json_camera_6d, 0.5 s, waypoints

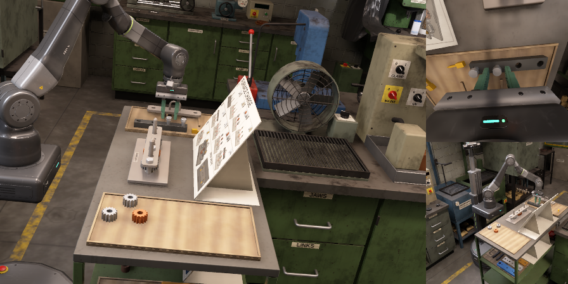R -162 -98 1810, -13 91 40, -99 -10 -9, 35. Base. Camera 737, 13 -90 -41
{"arm": {"position": [-0.162, -0.098, 1.810], "rotation": [0.043, 0.411, -0.911, -0.991, -0.101, -0.092], "gripper": 0.035}, "base": [0.000, 0.000, 0.000]}

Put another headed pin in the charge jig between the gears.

{"arm": {"position": [-0.162, -0.096, 1.812], "rotation": [0.043, 0.411, -0.911, -0.991, -0.101, -0.092], "gripper": 0.012}, "base": [0.000, 0.000, 0.000]}
